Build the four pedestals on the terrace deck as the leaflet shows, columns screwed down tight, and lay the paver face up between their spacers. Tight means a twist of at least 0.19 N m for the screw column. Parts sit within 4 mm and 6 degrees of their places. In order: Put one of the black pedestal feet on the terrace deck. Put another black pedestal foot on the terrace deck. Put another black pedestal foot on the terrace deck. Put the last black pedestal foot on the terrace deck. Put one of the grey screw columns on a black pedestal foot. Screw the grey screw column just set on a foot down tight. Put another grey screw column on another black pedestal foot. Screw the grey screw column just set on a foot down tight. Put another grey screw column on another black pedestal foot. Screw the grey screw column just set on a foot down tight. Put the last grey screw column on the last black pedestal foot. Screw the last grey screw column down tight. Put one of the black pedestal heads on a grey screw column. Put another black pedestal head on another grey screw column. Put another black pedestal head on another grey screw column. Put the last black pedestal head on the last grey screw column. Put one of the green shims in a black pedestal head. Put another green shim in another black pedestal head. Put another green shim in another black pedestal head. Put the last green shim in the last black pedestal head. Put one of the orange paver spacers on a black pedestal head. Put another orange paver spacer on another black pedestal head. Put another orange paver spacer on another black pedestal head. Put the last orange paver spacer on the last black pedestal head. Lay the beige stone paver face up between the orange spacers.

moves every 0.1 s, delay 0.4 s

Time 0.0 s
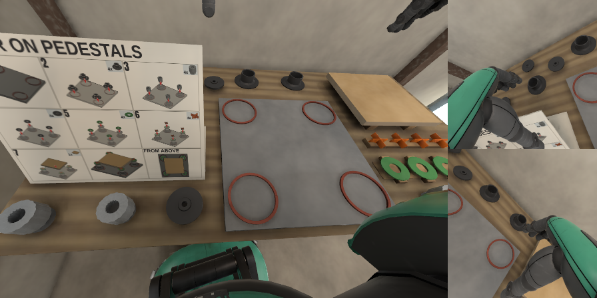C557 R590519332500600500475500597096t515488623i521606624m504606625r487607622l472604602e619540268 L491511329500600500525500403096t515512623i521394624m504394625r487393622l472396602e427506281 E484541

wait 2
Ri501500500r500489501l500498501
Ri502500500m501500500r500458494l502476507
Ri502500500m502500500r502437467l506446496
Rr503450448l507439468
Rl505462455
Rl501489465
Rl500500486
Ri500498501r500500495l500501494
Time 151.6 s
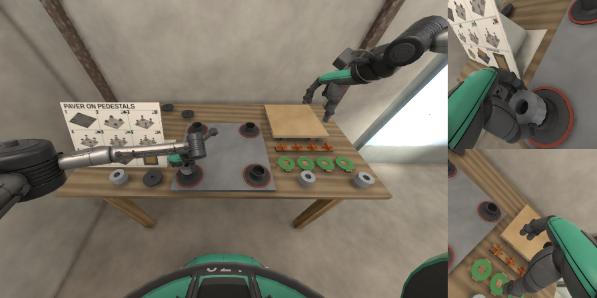C548 R571563355500600500483500599084t515497625i524596626m506597625r490540566l479540559e615499257 L460625346500600500580500440050t515486625i524422625m506421625r490459561l479460555e406554294 E500545

L500502499500519500500
L499502499500520500500e487492493
L499502499500520500500r500499499l500499499
L500502499500519500500
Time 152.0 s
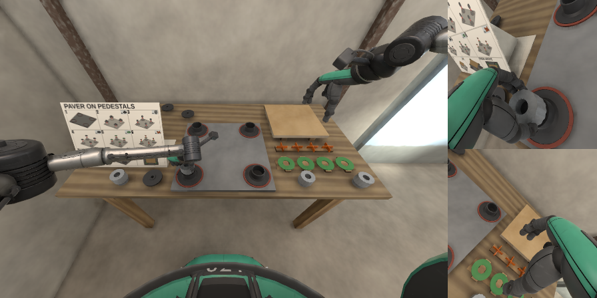C548 R571563355500600500483500599084t515497625i524596626m506597625r490540566l479540559e615499258 L460625346500600500568500427050t515486625i524422625m506421625r490459558l479460553e403553293 E500545

L500503499500519500500
L500503500500520500500
L500502500500520500500
L499502500500519500500
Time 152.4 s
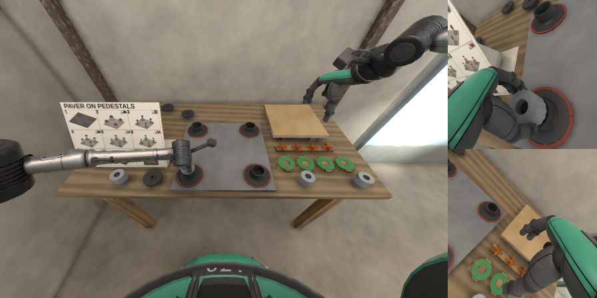C548 R571563355500600500483500599084t515497625i524596626m506597625r490540566l479540559e615499258 L460625346500600500545500411050t515486625i524422625m506421625r490458557l478459551e397550289 E500545

L499502500500519500500e490491492
L500502499500520500500
L500502500500520500500
L500502500500519499500
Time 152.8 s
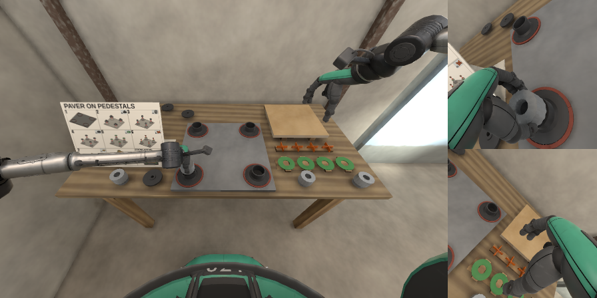C548 R571563355500600500483500599084t515497625i524596626m506597625r490540566l479540559e615499258 L460625346500600500518500402050t515486625i524422625m506421625r490458556l478458551e392547286 E500545

L499502500500519499500
L499502500500519500500
L499502500500520500500
L499502500500520500500
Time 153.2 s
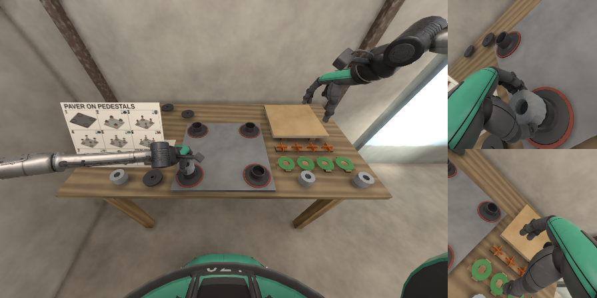C548 R571563355500600500483500599084t515497625i524596626m506597625r490540566l479540559e615499258 L460625346499600500490500401050t515486625i524422625m506421625r490458556l478458551e388544283 E500545

L499502500500519500500e499489502
L499503500499519500500
L500503500499519500500
L499502500500519500500
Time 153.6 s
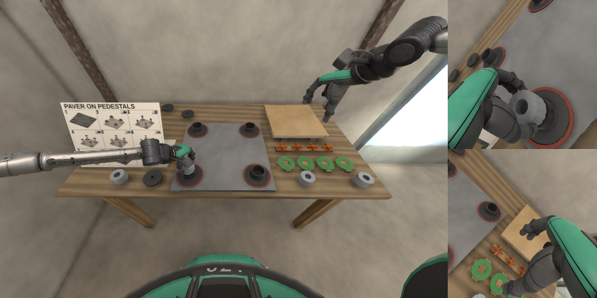C548 R571563355500600500483500599084t515497625i524596626m506597625r490540566l479540559e615499258 L460625346500600500463500407050t515486625i524422625m506421625r490458556l478458551e386542280 E500545

L499502499500520500500
L499503499500520500500
L499503500500519500500
L499503500499519500500
